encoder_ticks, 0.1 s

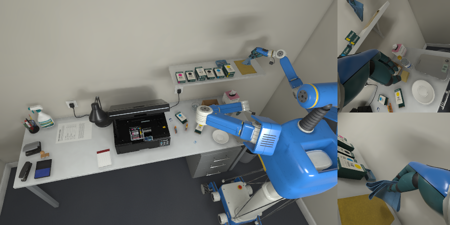R joints 67 26 -12 49 73 -53 -37, 832 -111 1359, 40 37 -84, 63 56 54, 0, tips 15 39 126, 16 54 126, 6 45 65. L joints 57 62 -73 133 36 -66 68, 460 90 1133, 0 0 -100, -91 41 0, 14, tips 15 -32 124, 21 -61 125, 4 -62 125. Torso joints 850. Base. Camera -410 873 2387, 60 -16 -79, -19 -98 5
2814,2348,1914,2608,2873,1446,1631,0,15,39,126,16,54,126,6,45,65,2697,2756,1218,3563,2457,1298,2821,14,15,-32,124,21,-61,125,4,-62,125,850,0,0,2048

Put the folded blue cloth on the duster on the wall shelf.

2857,2292,1945,2465,2928,1492,1489,0,16,52,122,18,42,123,6,44,65,2697,2755,1219,3564,2457,1297,2822,14,15,-32,124,21,-61,125,4,-62,125,850,0,0,2048
